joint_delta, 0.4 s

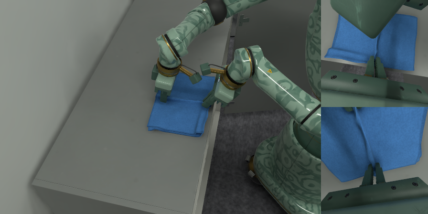R joints 69 31 -49 81 97 -131 -54, 598 -263 868, 11 -10 -99, 71 70 0, 9. L joints 73 -6 -75 81 72 -93 62, 502 -170 869, 32 -35 -88, -72 -69 1, 5. Torso joints 265. Camera 914 337 1613, -29 -58 -76, -86 50 -6

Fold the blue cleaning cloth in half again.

R621462465440605412565497 L570520555521586430515499
